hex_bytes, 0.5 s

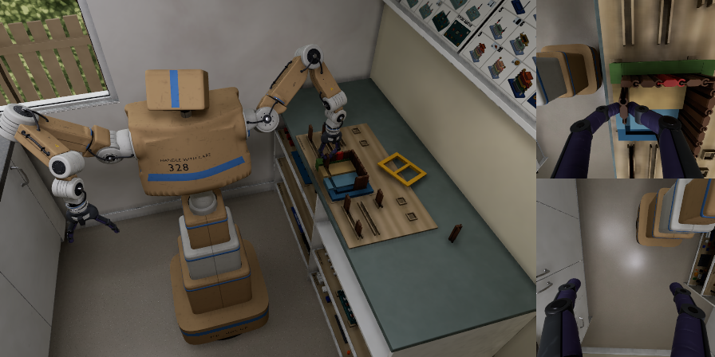R -595 1121 808, 0 100 0, 96 0 27, 126, tips 0 -74 146, 0 74 147. L 263 1263 1337, -3 100 -2, 97 3 26, 5, tips 0 9 145, 0 -13 146. Base. Camera 1390, 0 72 69, 100 1 0

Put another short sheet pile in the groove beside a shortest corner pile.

8028047FE80080080000080080080080080080080680A89E800800800FFF800800800800800800800800800
